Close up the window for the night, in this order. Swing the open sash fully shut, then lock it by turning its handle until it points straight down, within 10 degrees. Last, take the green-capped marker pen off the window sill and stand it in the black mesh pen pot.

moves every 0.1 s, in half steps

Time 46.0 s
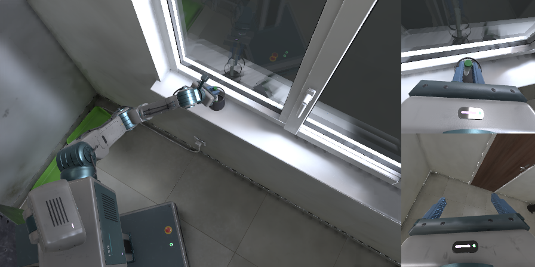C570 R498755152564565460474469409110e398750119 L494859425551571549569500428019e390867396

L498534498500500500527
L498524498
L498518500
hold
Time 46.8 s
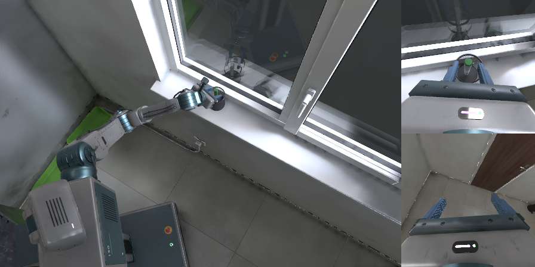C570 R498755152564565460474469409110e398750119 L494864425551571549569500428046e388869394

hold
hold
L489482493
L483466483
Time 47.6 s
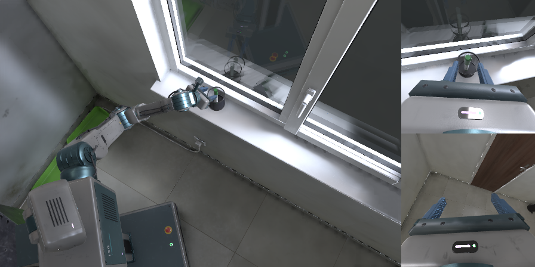C570 R498755152564565459474469409110e398750119 L488852419551571549569500428052e388867397

L450410451
L446412448
L448420449
L455434457
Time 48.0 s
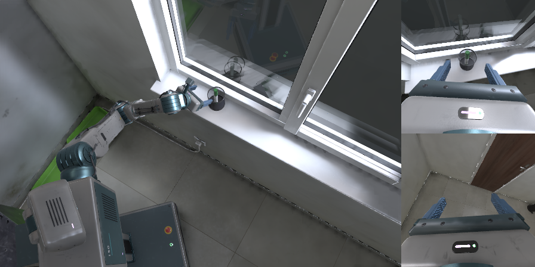C570 R498755152564565459474469409110e398750119 L480838410551570549569500428083e389862401

L470458472
L483478487
hold
hold
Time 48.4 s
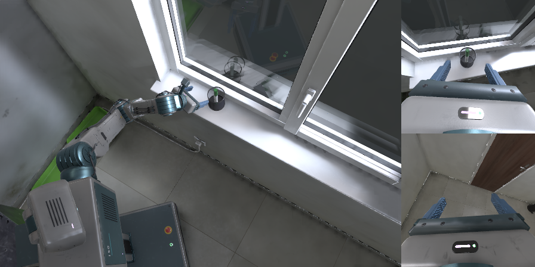C570 R498755151564565460474469409110e398750119 L477834408551571549569500428083e391860403

hold
hold
hold
hold
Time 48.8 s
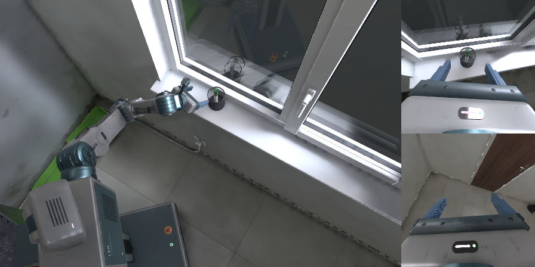C570 R498755152564565460474469409110e398750119 L477834408551571549569500428083e391860403

hold
hold
hold
hold
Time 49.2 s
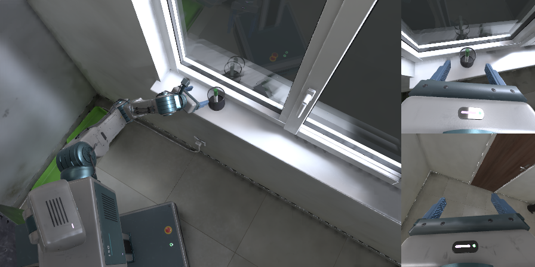C570 R498755151564565460474469409110e398750119 L477834408551571549569500428083e391860403

done
